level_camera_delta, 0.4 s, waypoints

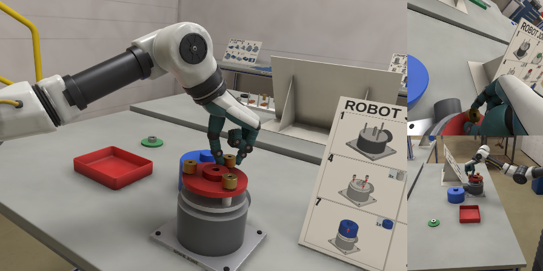R 65 237 556, -1 100 1, 95 0 32, 9, tips 15 30 124, 15 65 125, 7 44 66, -10 42 58, -21 41 53. Base. Camera 387, 3 33 94, 100 -8 0

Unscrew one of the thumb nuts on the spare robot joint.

R500499500500500500509t500493500i500507500m500500502r500500500l500500501 B500500500
